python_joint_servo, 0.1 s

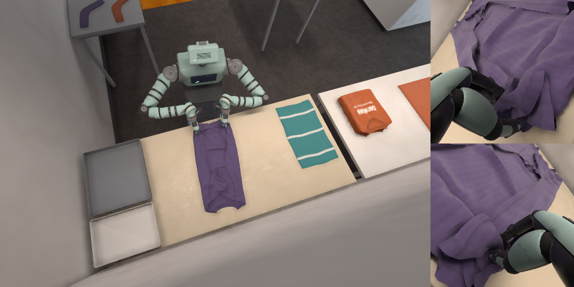R joints 82 61 -66 134 82 -102 113, 460 -109 26, -9 -1 -100, 98 17 -9, 0, tips 15 37 103, 18 50 106, 2 48 105. L joints 70 51 -54 137 89 -127 128, 439 100 26, -6 1 -100, -99 8 7, 26, tips 12 -20 105, 18 -58 105, 3 -58 105. Torso joints 136. Base. Camera 1085 -116 1430, -33 8 -94, 17 98 3
right.servo_j([1.424, 1.059, -1.152, 2.331, 1.439, -1.779, 1.976])
right.gripper.move(0.000)
right.move_thumb(0.015, 0.037, 0.103)
right.move_index(0.018, 0.050, 0.106)
right.move_middle(0.002, 0.048, 0.105)
left.servo_j([1.222, 0.892, -0.941, 2.395, 1.546, -2.219, 2.233])
left.gripper.move(0.026)
left.move_thumb(0.012, -0.020, 0.105)
left.move_index(0.018, -0.058, 0.105)
left.move_middle(0.003, -0.058, 0.105)
torso.move(0.136)
base.move(0.000, 0.000, 0.000)

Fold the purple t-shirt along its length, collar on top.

right.servo_j([1.420, 1.061, -1.151, 2.338, 1.425, -1.777, 1.966])
right.move_thumb(0.018, 0.065, 0.086)
right.move_index(0.016, 0.024, 0.093)
right.move_middle(0.004, 0.035, 0.099)
left.servo_j([1.215, 0.894, -0.945, 2.412, 1.522, -2.225, 2.243])
left.gripper.move(0.031)
left.move_thumb(0.012, -0.016, 0.105)
left.move_index(0.018, -0.062, 0.105)
left.move_middle(0.003, -0.062, 0.105)
